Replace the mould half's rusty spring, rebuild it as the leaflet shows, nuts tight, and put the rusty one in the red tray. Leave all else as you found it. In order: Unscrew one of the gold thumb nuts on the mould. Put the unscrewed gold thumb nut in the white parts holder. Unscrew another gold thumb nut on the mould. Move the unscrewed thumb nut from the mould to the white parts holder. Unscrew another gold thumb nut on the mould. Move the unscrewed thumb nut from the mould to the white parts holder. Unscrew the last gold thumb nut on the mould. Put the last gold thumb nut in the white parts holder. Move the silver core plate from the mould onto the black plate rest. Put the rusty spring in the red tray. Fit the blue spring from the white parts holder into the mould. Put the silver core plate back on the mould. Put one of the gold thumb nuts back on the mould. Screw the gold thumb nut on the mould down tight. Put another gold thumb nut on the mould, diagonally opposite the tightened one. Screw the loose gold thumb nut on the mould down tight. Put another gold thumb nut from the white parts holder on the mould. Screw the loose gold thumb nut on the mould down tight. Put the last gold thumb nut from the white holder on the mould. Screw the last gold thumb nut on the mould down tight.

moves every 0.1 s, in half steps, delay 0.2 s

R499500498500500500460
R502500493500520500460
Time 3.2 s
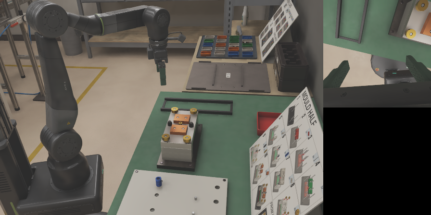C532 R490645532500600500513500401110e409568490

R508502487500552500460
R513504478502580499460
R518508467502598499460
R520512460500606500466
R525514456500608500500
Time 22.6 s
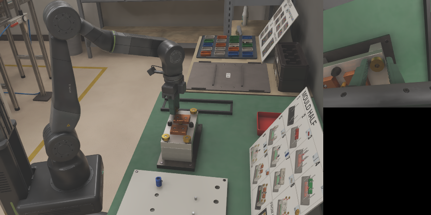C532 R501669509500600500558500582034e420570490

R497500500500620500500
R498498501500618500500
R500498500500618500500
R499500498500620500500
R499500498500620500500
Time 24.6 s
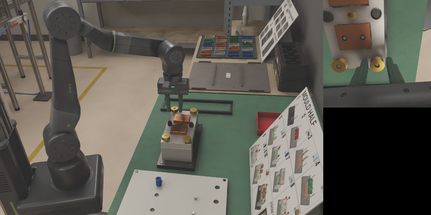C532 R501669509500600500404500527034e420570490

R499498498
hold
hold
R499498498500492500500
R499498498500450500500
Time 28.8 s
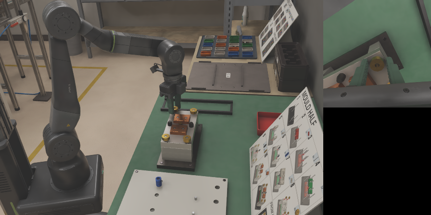C532 R501669509500600500567500575034e419570490

R499498498500620500500
R500500500500618500500
R498500501500618500500
R499500498500620500500
R499498498500620500500
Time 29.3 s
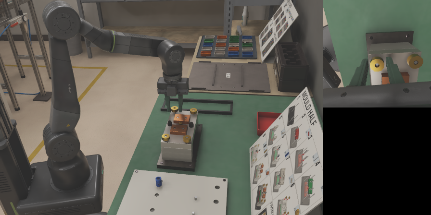C532 R501669509500600500596500472034e419570490

R499498498501618502500
R497500500501618502500
R497500500500618500500
R500498500500618500500
R500498500502620499500
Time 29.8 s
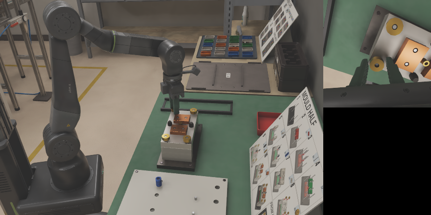C532 R501669509500600500517500401034e419570490

R499500498500620500500
R497500500500618500500
R500498500500618500500
R499498498500620500500
R499500498502620499500
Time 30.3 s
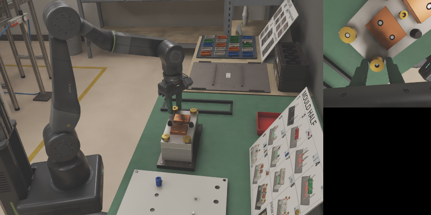C532 R501669509500600500418500442034e419570490

R497500500502618499500
R497498500500610500466
R500498500500568500500
R500500500500524500500
hold
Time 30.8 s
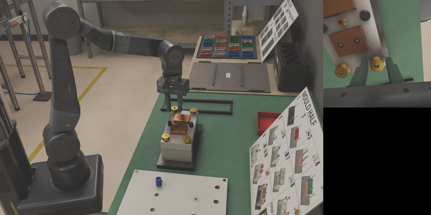C532 R501669509500600500409500542034e419570490

hold
hold
R499498498500492500500
R499498498500450500500
R499498498500406500500
R499498498500386500500
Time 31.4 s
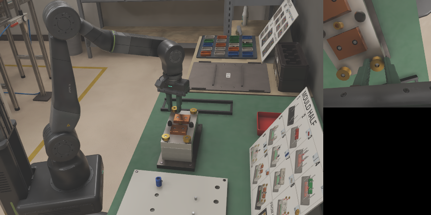C532 R501669509500600500410500544025e419570490

R499498498500382500500
R499498498500380500500
R499498498500380500500
R499498498500382500500
R499498498499382498500
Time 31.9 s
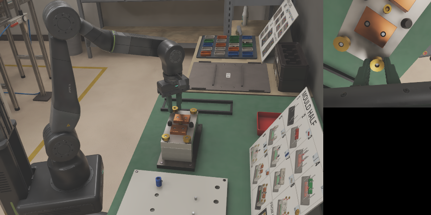C532 R501669509500600500422500438025e419570490

R499498498499380498500
R499498498500380500500
R499498498500382500500
R499498498499382498500
R499498498499380498500
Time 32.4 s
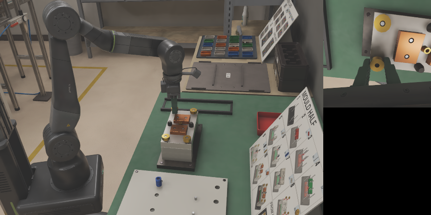C532 R501669509500600500511500401025e419570490

R499498498500380500500
R499498498500382500500
R499496498499382498500
R499496498499380498500
R499496498499380498500
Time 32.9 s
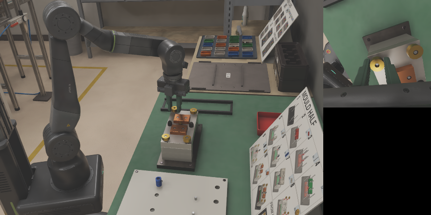C532 R501669509500600500594500467025e419570490

R499494498499382498500
R499494498499382498500
R497494500502380499500
R498498501500380500500
R500498500500382500500
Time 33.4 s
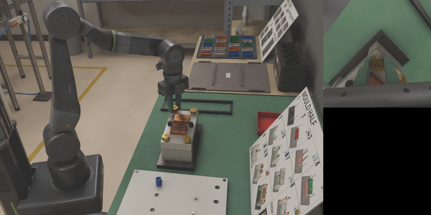C532 R501668509500600500562500578025e419570490

R499498498500390500500
R499498498500430500500
hold
hold
hold
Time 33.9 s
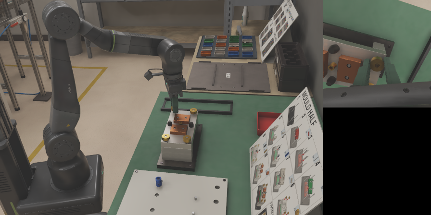C532 R501668509500600500481500598025e419570490

R499486498502530499500
R498472497502562499500
R492462483500582500500
R484460465498594501500
R473466438500600500500
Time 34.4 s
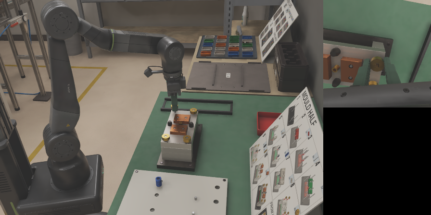C532 R501664508500600500511500599025e416569489

R467478415500602500500
R460492403501602502500
R459504401498600501500
R460512400498600501500
R460518400498600501500
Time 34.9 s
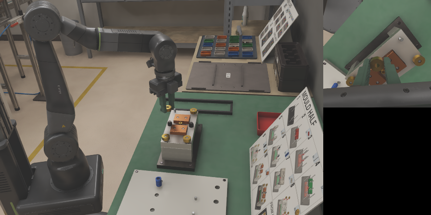C532 R492658488500600501587499549025e404567482

R461524402498602501500
R463530403498602501500
R464538405500600500500
R463548408498600501500
R467560415498600501500
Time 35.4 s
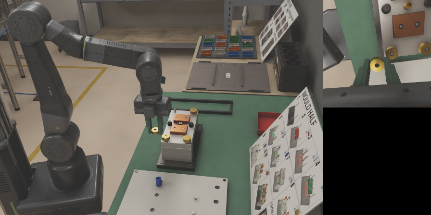C532 R483664464500600501594500466025e400567480

R472568429498600501500
R480568450498602501500
R490564473498600501500
R494554489498588501500
R498540497500572500500
